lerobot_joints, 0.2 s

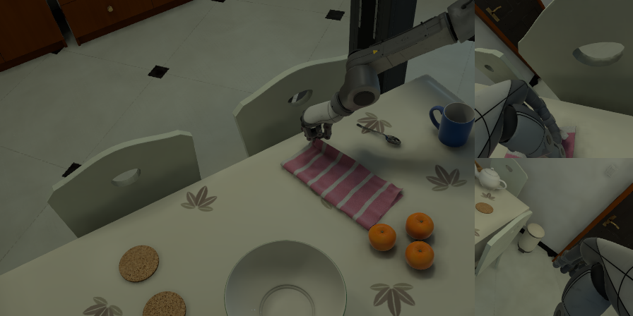R joints 111 31 -69 90 -103 93 -98, 553 104 401, 0 0 -100, 100 0 0, 104, tips 9 -10 133, 25 112 135, 7 113 135, -11 113 131. L joints -3 93 -28 121 83 -25 -11, 459 472 33, 1 0 -100, -78 62 -1, 0, tips 19 -46 123, 20 -57 124, 7 -48 67, -11 -46 60. Torso joints 667. Camera 956 1273 1057, -20 -63 -75, -89 45 -13
{"right_j1.pos": 111.0, "right_j2.pos": 31.0, "right_j3.pos": -68.9, "right_j4.pos": 90.5, "right_j5.pos": -102.9, "right_j6.pos": 93.2, "right_j7.pos": -97.6, "right_grip.pos": 100, "right_thumb_x.pos": 8.8, "right_thumb_y.pos": -9.9, "right_thumb_z.pos": 133.1, "right_index_x.pos": 24.9, "right_index_y.pos": 112.2, "right_index_z.pos": 134.9, "right_middle_x.pos": 6.5, "right_middle_y.pos": 112.7, "right_middle_z.pos": 135.3, "right_ring_x.pos": -11.4, "right_ring_y.pos": 113.1, "right_ring_z.pos": 131.3, "left_j1.pos": -3.4, "left_j2.pos": 93.1, "left_j3.pos": -28.1, "left_j4.pos": 120.8, "left_j5.pos": 82.8, "left_j6.pos": -24.6, "left_j7.pos": -11.2, "left_grip.pos": 0, "left_thumb_x.pos": 18.8, "left_thumb_y.pos": -45.9, "left_thumb_z.pos": 123.0, "left_index_x.pos": 20.3, "left_index_y.pos": -56.6, "left_index_z.pos": 124.4, "left_middle_x.pos": 7.1, "left_middle_y.pos": -48.5, "left_middle_z.pos": 67.4, "left_ring_x.pos": -11.0, "left_ring_y.pos": -46.3, "left_ring_z.pos": 60.0, "t1.pos": 666.9}

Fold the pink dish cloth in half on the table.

{"right_j1.pos": 111.0, "right_j2.pos": 31.0, "right_j3.pos": -68.9, "right_j4.pos": 90.5, "right_j5.pos": -102.9, "right_j6.pos": 93.2, "right_j7.pos": -97.6, "right_grip.pos": 100, "right_thumb_x.pos": 8.8, "right_thumb_y.pos": -9.9, "right_thumb_z.pos": 133.1, "right_index_x.pos": 24.9, "right_index_y.pos": 112.2, "right_index_z.pos": 134.9, "right_middle_x.pos": 6.5, "right_middle_y.pos": 112.7, "right_middle_z.pos": 135.4, "right_ring_x.pos": -11.4, "right_ring_y.pos": 113.0, "right_ring_z.pos": 131.4, "left_j1.pos": -3.1, "left_j2.pos": 91.4, "left_j3.pos": -28.7, "left_j4.pos": 120.7, "left_j5.pos": 80.0, "left_j6.pos": -25.2, "left_j7.pos": -9.6, "left_grip.pos": 0, "left_thumb_x.pos": 19.5, "left_thumb_y.pos": -54.3, "left_thumb_z.pos": 119.5, "left_index_x.pos": 21.4, "left_index_y.pos": -48.0, "left_index_z.pos": 119.6, "left_middle_x.pos": 7.1, "left_middle_y.pos": -48.5, "left_middle_z.pos": 67.4, "left_ring_x.pos": -11.0, "left_ring_y.pos": -46.0, "left_ring_z.pos": 59.8, "t1.pos": 666.9}
